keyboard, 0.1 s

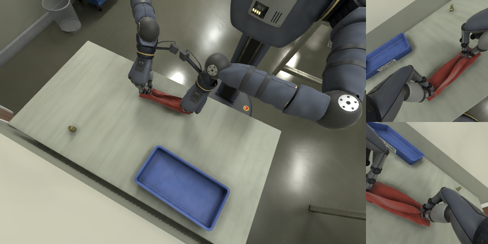R -110 620 374, 7 100 -7, -42 -3 -91, 0, tips 16 40 126, 24 49 125, 8 50 127, -10 43 56, -22 42 51. L 44 617 319, -2 95 32, 55 -26 80, 0, tips 15 -39 126, 25 -46 124, 6 -49 127, -10 -43 56, -22 -42 51. Camera 1536, 4 93 36, 100 -5 0

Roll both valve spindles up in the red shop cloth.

R> d2 r2 w3 L> d1 f1
